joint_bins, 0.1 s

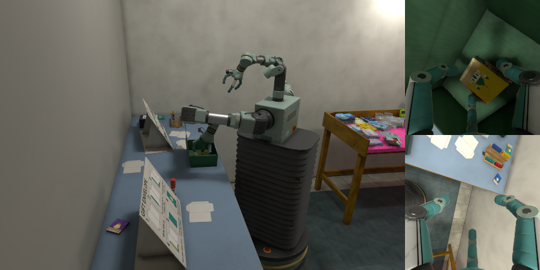R joints 138 46 -101 117 -111 105 -84, 464 -212 370, 50 0 -87, 43 -87 25, 93, tips 0 -55 147, 47 27 147, -47 27 147. L joints 100 35 -117 134 -151 110 -9, 420 219 40, 31 31 -90, 29 -93 -22, 84, tips 0 57 147, 32 -19 142, -48 -29 147. Torso joints 255. Base. Camera -569 1613 896, 52 -75 -40, -82 -57 0

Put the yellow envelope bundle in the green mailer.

128 128 128 128 128 128 128 169 128 128 128 128 128 128 128 128 128 128 128 128 128 128 128 128 177 128 126 128 129 127 129 130 129 128 128 128 128 128
